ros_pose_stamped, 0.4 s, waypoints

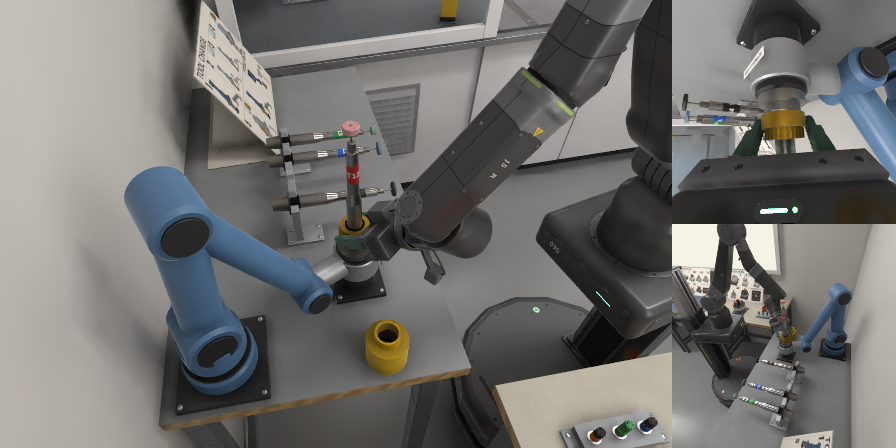R 543 -189 158, 41 -71 -57, 87 49 0, 59. Camera 729 299 758, -20 -64 -75, -93 36 -6
pose: {position: {x: 0.5428, y: -0.1886, z: 0.1584}, orientation: {x: 0.447, y: 0.766, z: -0.231, w: 0.400}}
gripper: {position: 0.0586}

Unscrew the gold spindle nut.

pose: {position: {x: 0.5451, y: -0.1892, z: 0.1589}, orientation: {x: 0.251, y: 0.850, z: -0.128, w: 0.446}}
gripper: {position: 0.0485}
